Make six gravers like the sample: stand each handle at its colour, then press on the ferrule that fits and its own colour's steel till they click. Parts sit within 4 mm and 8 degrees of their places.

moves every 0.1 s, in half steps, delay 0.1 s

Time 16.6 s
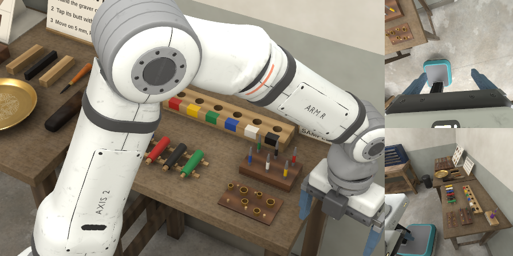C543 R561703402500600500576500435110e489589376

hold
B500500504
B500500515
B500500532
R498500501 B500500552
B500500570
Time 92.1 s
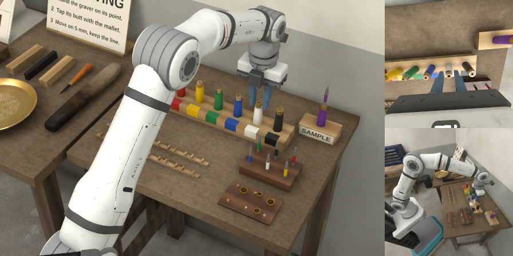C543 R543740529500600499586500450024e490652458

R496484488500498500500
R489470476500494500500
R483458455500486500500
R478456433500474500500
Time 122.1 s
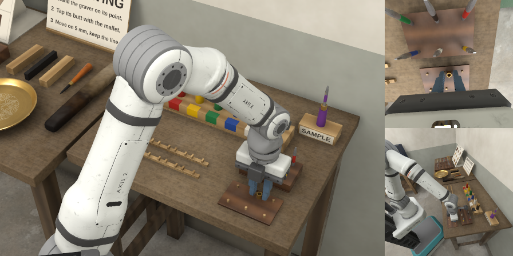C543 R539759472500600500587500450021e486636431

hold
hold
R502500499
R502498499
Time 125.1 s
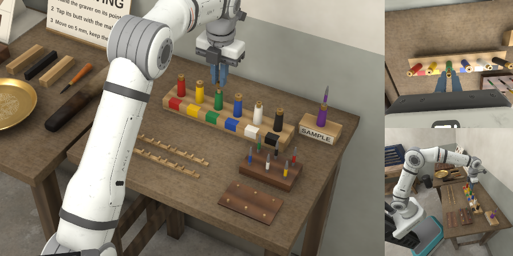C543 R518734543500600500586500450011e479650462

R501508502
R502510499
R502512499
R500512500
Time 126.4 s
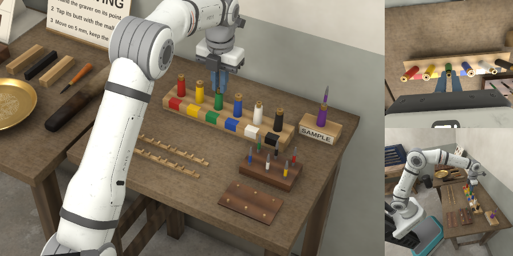C543 R519739543501600499586498450011e479651464

R500500500
hold
hold
R499500498500500500514
R499500498500500500513
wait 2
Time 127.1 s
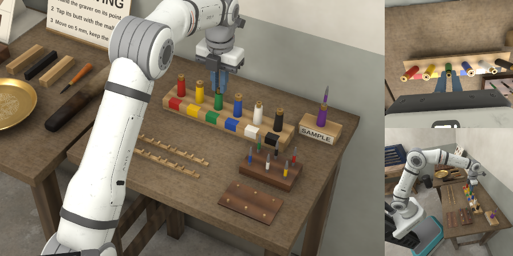C543 R518739543501600499586498450017e479651464

hold
hold
R500494497
R499482488
R502466473
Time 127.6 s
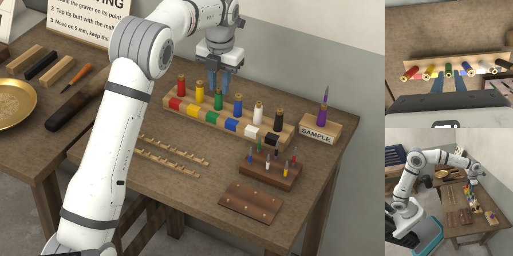C543 R518738543501600499586498450024e479650463

R512452450
R531450430501500502503
R551458416
R567474414
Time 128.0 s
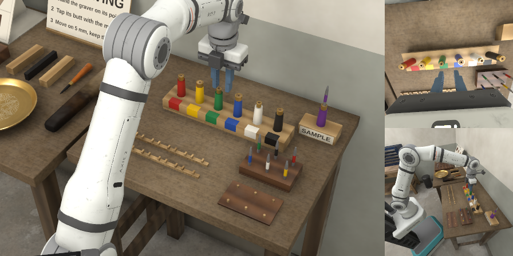C543 R522729532501600500586499450025e479643452

R576486415500500500495
R580494417500500500494
R582498417
R584504419
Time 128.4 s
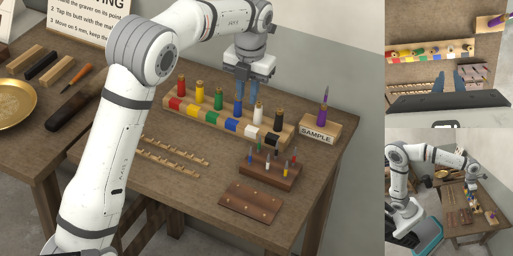C543 R538727515501600500587500450021e483640443

R584512419
R580522424
R572536433500500500500
R556544445500500500503
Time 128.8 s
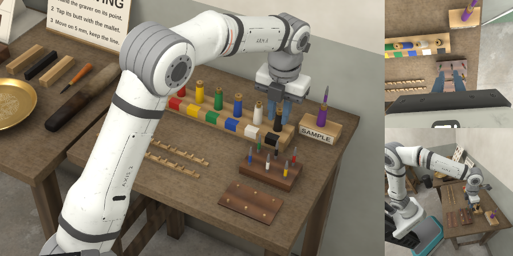C543 R554730499500600500587500450021e490640438

R534544466
R516536485
R505518496499500498496
hold
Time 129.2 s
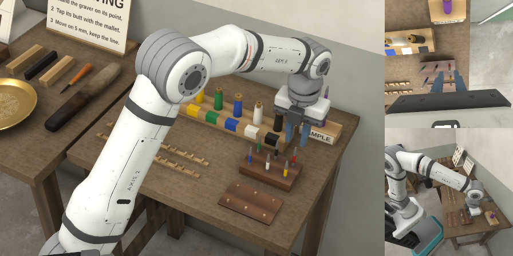C543 R561738492500600500587500450024e494642438

R498500501500500500500
R498500501
hold
hold
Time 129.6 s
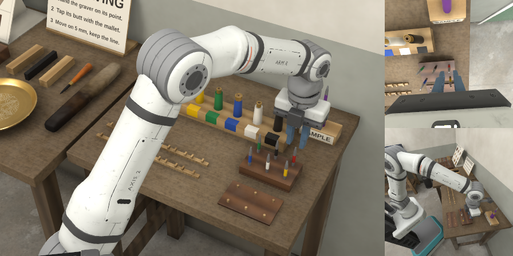C543 R561738493500600500587500450020e494642438

R500512500
R503526500
R503542500
R500548500
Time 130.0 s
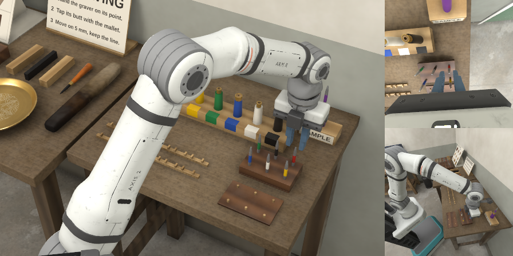C543 R561742493500600500587500450020e496644439

R500546500
R500538500
R500526500
R499514498
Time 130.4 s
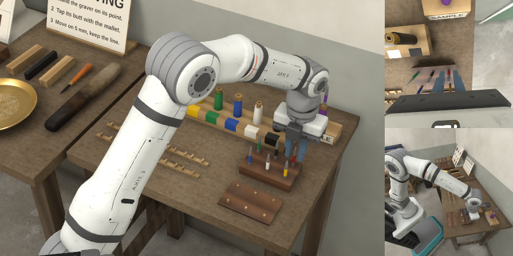C543 R561751493500600500587500450020e498646441

hold
hold
hold
R500500500500500500480
hold
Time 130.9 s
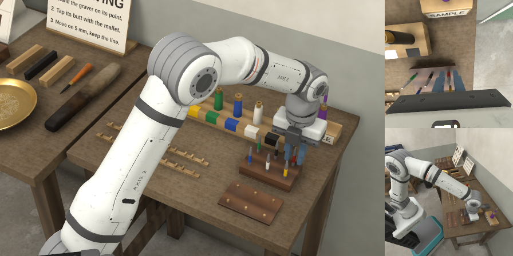C543 R561752492500600500587500450020e498646441

hold
hold
hold
hold
R500490500
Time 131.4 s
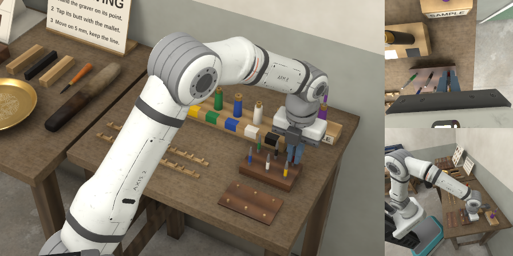C543 R561752492500600500587500450006e498646441

R500474500
R498446501
R497418505
R486400514
